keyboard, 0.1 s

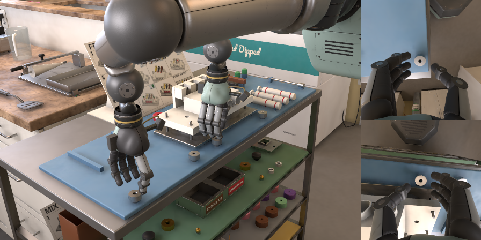R 87 498 1026, 0 100 0, -51 0 -86, 42, tips 0 -31 145, 23 30 147, 0 29 147, -23 29 147. L -124 498 765, 0 100 0, 63 0 -78, 43, tips 0 32 145, 23 -29 146, 0 -29 146, -23 -29 147. Base. Camera 566, -2 42 91, 100 4 0

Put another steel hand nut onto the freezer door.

R> f9 e1 L> a1 f8 s1 x1
